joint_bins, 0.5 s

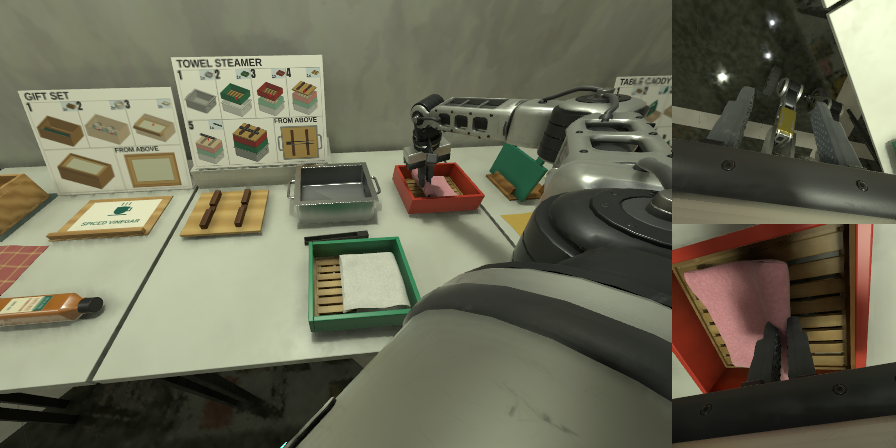R joints 79 81 -92 72 -101 84 27, 359 -620 62, -14 -21 -97, 55 80 -25, 8. L joints 105 70 -84 126 -74 103 -108, 330 265 232, 0 0 -100, 23 -97 0, 55. Torso joints 435. Base. Head -40 46. Camera 102 -52 459, 53 -45 -72, -64 -77 0

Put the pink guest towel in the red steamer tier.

156 124 92 129 135 122 133 12 135 128 123 127 130 128 128 128 125 128 128 128 128 128
